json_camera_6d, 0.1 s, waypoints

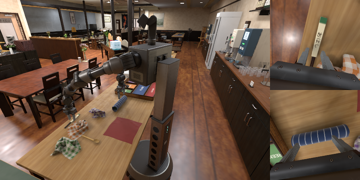R -147 61 1482, -1 89 45, -35 42 -84, 110. L -592 271 1264, -1 89 45, 97 12 -23, 40. Base. Camera 841, 0 -89 -45
{"right": {"position": [-0.147, 0.061, 1.482], "rotation": [0.936, 0.163, -0.312, -0.352, 0.417, -0.838], "gripper": 0.110}, "left": {"position": [-0.592, 0.271, 1.264], "rotation": [0.261, -0.430, 0.865, 0.965, 0.123, -0.230], "gripper": 0.040}, "base": [0.000, 0.000, 0.000]}

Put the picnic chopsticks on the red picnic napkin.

{"right": {"position": [-0.148, 0.061, 1.483], "rotation": [0.936, 0.164, -0.312, -0.352, 0.414, -0.839], "gripper": 0.110}, "left": {"position": [-0.592, 0.278, 1.267], "rotation": [0.276, -0.429, 0.860, 0.961, 0.128, -0.245], "gripper": 0.040}, "base": [0.000, 0.000, 0.001]}
